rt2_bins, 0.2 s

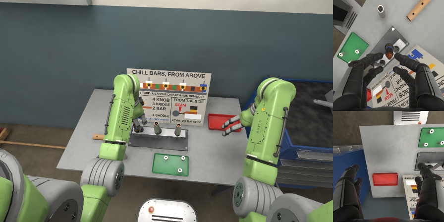R 439 -292 1042, 0 0 -100, 0 100 0, 126, tips 18 -74 147, 18 74 147, -18 74 147, -18 -74 147. L 487 183 982, 0 -1 -100, 76 65 0, 24, tips 19 20 146, 18 -20 147, -18 -20 146, -18 19 146. Base. Head 5 55. Camera 105 6 1638, 57 5 -82, 9 -100 0

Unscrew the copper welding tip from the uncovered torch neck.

0 128 128 128 128 128 128 0 128 128 128 128 128 128 128 128 128 128 128 128 127 126 128 128 128 97 207 128 128 128 128 128 128 128 128 128 128 128 128 128 128 128 128 128
